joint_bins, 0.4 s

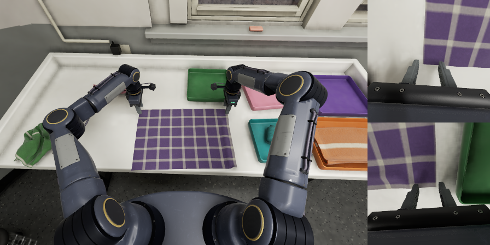R joints 11 65 16 61 -41 62 -73, 616 -224 31, -3 0 -100, 100 1 -3, 40. L joints 32 82 70 62 -91 87 -60, 613 230 31, -2 0 -100, -100 -1 2, 39. Torso joints 595. Base. Head 0 56. Camera 46 0 746, 56 0 -83, 0 -100 0

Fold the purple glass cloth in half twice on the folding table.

130 132 127 127 127 124 127 93 129 131 125 129 127 124 130 91 128 128 128 128 128 128
